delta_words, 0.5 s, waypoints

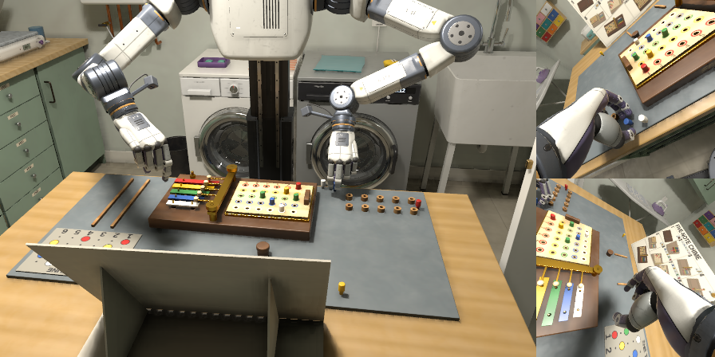R -259 468 895, 1 100 0, 78 0 -63, 30, tips 15 16 124, 15 77 125, 6 44 74, -10 40 66, -22 39 59. L 169 604 1077, 0 100 0, 14 0 99, 24, tips 15 -27 124, 24 -66 126, 7 -67 125, -10 -40 66, -21 -39 60. Base. Camera 1490, -1 48 88, 100 2 0

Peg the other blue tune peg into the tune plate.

R right 1 close 1t501499500i500500500m500500499r500500500l500500500 L right 1 tipaway 0 close 12t500494500i500509500m500507500r500500499l500500500 B500500500
